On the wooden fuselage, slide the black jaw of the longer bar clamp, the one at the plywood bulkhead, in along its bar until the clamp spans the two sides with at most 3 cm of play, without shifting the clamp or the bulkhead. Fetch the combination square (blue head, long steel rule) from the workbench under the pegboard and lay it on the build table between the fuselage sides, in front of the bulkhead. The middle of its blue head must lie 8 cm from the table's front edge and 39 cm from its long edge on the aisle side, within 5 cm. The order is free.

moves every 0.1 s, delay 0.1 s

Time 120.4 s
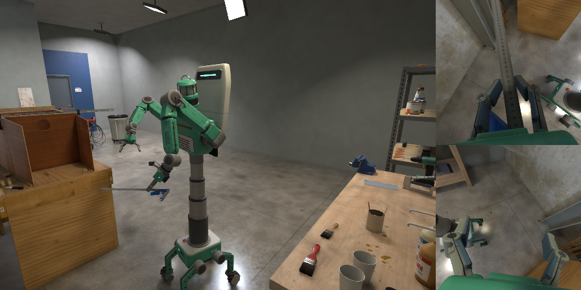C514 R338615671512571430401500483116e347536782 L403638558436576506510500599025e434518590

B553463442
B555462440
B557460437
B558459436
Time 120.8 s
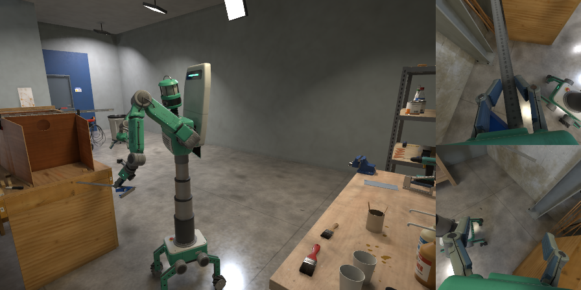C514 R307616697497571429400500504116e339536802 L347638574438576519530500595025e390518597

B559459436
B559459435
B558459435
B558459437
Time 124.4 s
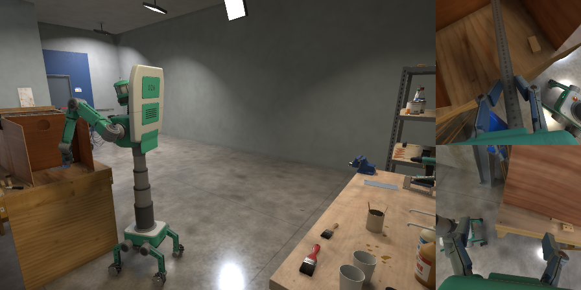C514 R249616819454571446424500565116e340535883 L189654724467577555586500552025e240532698

L478519536501502501500
L479520536500502501500
L479520536500502501500
L479521535500502501500
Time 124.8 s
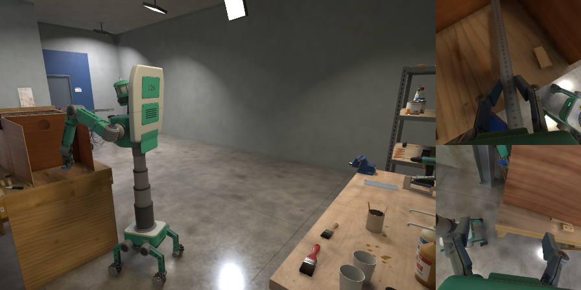C514 R249616819454571446424500565116e340535882 L181663739469577556587500549025e235544701

L481523533501502501500
L486526525e488540498
L491527516
L494521507500500501500
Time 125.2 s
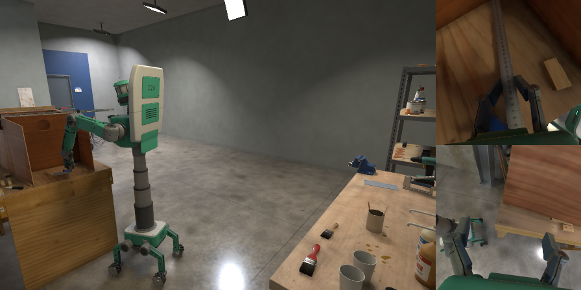C514 R249616819454571446424500565116e340535882 L172676755470577557588500547025e230560703

L498515504
L499511503
L500509502
hold
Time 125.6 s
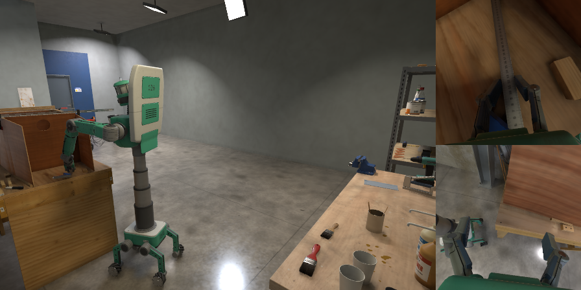C514 R249616819454571446424500565116e340535882 L170684758470577557588500547025e229571703

L501499498
hold
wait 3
L502497499
hold
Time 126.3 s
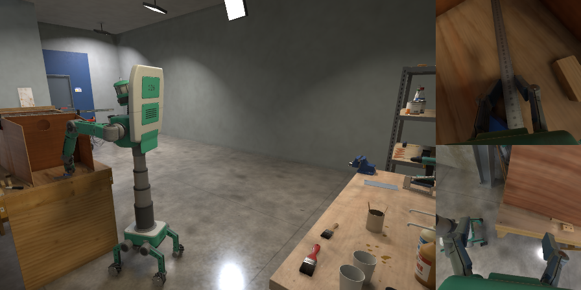C514 R249616819454571446424500565116e340535882 L170684758470577557588500547025e228572703

hold
hold
L502498499500500500518
hold
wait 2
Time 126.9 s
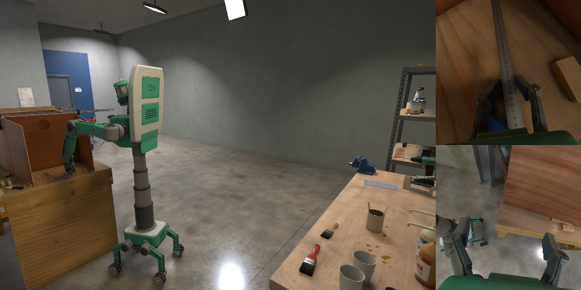C514 R249616819454571446424500565116e340535882 L170684758470577557588500547037e228572703

hold
hold
L503493496
L506482491
L509471485500500500504
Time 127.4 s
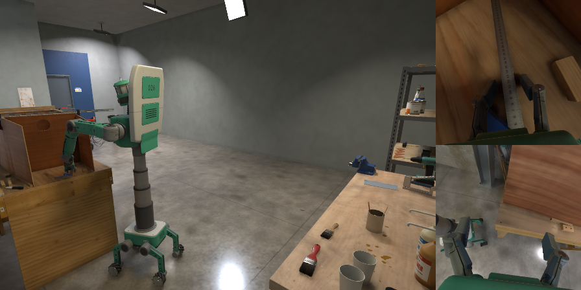C514 R249616819454571446424500565116e340535882 L170684758470577557588500547044e228571703

L512464480e504463493
L516464475501500500517e506461492
L520468470e507463490
L522473466500501500522
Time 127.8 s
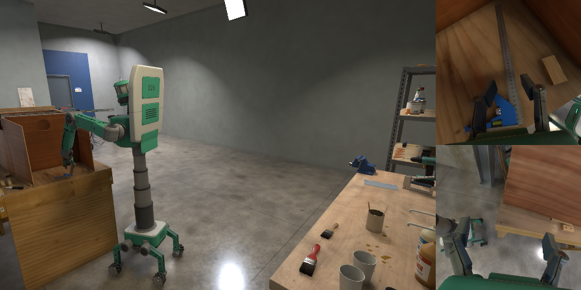C514 R249616819454571446424500565116e340535882 L175670750469576557588500547055e230555700

L523475463
L524476463500501499519
L524477462500500499500
L523478463500500499517
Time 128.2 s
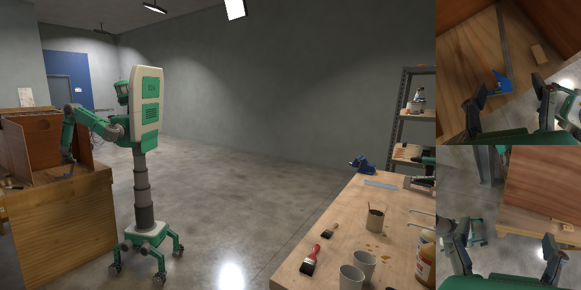C514 R249616819454571446424500565116e340535882 L184659734470576557588500547089e234539694

L522478465e510476485
L520481469500501500511e509480487
L517484474
L512489482
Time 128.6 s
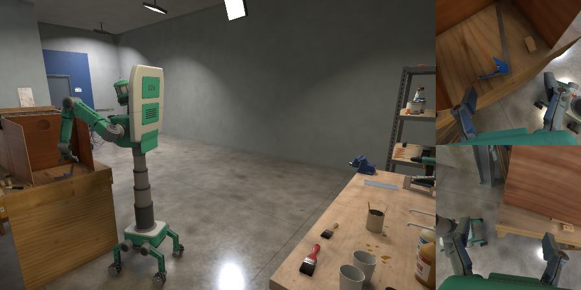C514 R249616819454571446424500565116e340535883 L193649720470576557588500547116e238528687

L506495492
hold
L500499499
hold
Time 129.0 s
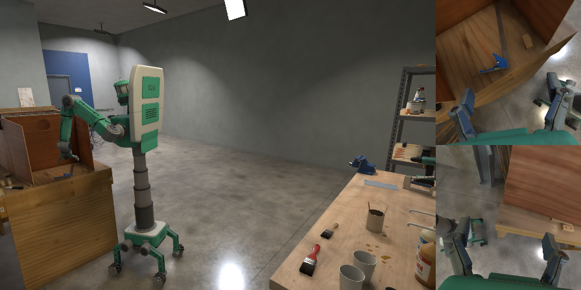C514 R249616819454571446424500565116e340535883 L195647715470576557589500546116e240525684

hold
hold
hold
hold
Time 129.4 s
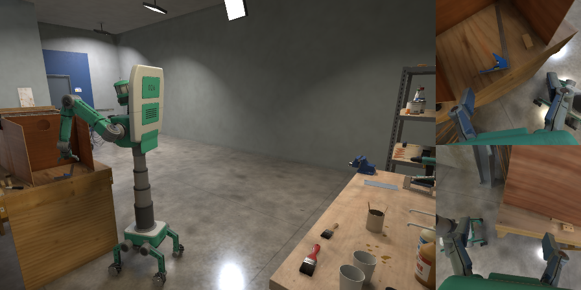C514 R249616819454571446424500565116e340535883 L195647715470576557589500546116e240525684

hold
hold
hold
hold
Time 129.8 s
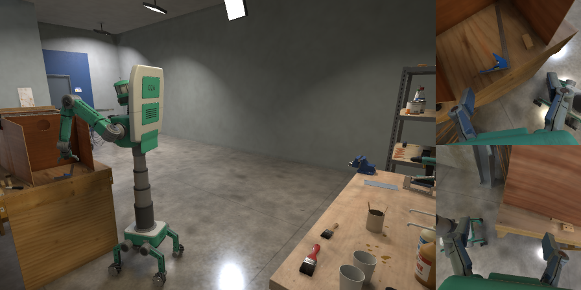C514 R249616819454571446424500565116e340535883 L195647715470576557589500546116e240525684

done
